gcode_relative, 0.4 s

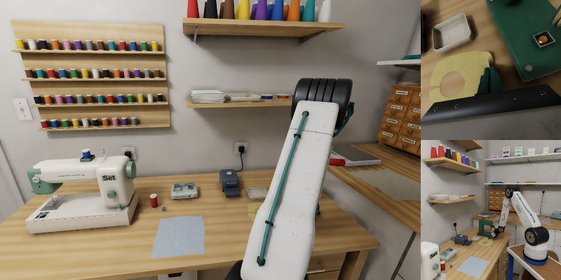R 360 -626 16, 43 -55 -72, -81 -58 -3, 2. Camera 187 162 643, 58 -74 -34, -79 -61 0

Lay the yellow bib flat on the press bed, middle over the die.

G91 G1 X-9.0 Y-8.3 Z20.0 A0.0 B0.0 C0.0 S0.0
